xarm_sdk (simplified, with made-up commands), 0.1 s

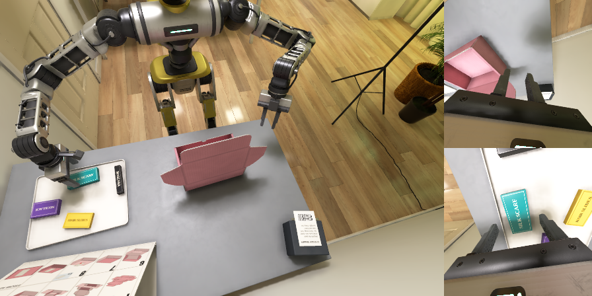R 381 -497 73, -1 0 -100, 100 6 -1, 86. L 435 243 183, 35 -17 -92, 60 80 8, 33. Base. Camera 799 -104 801, -44 20 -87, 31 95 6
right.set_servo_cartesian([381.2, -496.9, 72.9, -179.6, 0.0, 93.2])
right.set_gripper_position(666)
left.set_servo_cartesian([435.3, 243.0, 182.6, 174.8, 22.1, 141.0])
left.set_gripper_position(256)
base.move(0.0, 0.0, 0.0)

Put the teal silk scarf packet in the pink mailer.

right.set_servo_cartesian([380.2, -498.9, 46.9, -180.4, 0.1, 92.7])
base.move(0.1, -0.1, 0.0)
